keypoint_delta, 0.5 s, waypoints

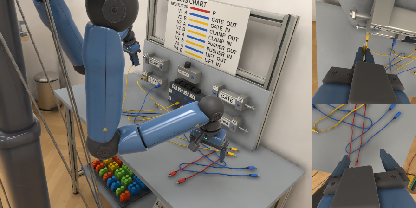R 226 573 734, 17 94 30, 86 0 -50, 94. L -73 511 1402, 27 94 22, 64 0 -77, 12. Base. Camera 702, 4 48 88, 100 -8 0

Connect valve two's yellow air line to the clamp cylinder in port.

R500500500 L526479506492501508507501491 B500500500
